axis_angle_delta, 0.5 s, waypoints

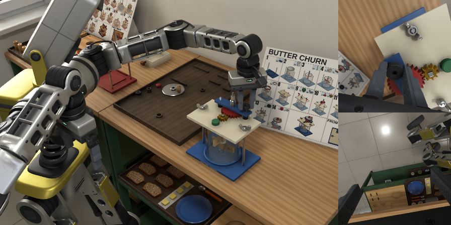R 249 -198 332, 0 0 -100, -91 41 0, 110. L 559 265 220, 0 0 -100, -90 -43 0, 24. Base. Camera 756 -806 970, -33 75 -58, 93 35 -7

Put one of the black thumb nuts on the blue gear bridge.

right position: 0.0 0.0 0.0
left position: 0.0 0.0 -0.4; rotation: 0.90 0.12 -0.42 0.4; gripper: 1.8
base: 0.0 0.0 0.0
